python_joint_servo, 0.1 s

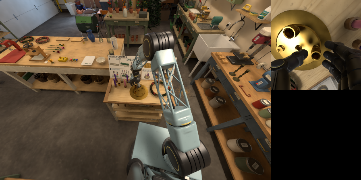R joints -30 53 3 95 -4 32 -17, 659 373 82, 0 0 -100, 62 79 0, 40, tips 0 -33 176, 30 31 178, 0 31 178, -30 30 178. Torso joints 705. Camera 10 220 964, 55 13 -83, 23 -97 0
arm.servo_j([-0.526, 0.931, 0.044, 1.657, -0.072, 0.553, -0.293])
arm.gripper.move(0.040)
arm.move_thumb(0.000, -0.033, 0.176)
arm.move_index(0.030, 0.031, 0.178)
arm.move_middle(0.000, 0.031, 0.178)
arm.move_ring(-0.030, 0.030, 0.178)
torso.move(0.705)

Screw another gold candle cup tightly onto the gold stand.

arm.servo_j([-0.528, 0.931, 0.043, 1.656, -0.071, 0.554, -0.289])
arm.gripper.move(0.039)
arm.move_thumb(0.000, -0.031, 0.176)
arm.move_index(0.030, 0.030, 0.178)
arm.move_middle(0.000, 0.029, 0.178)
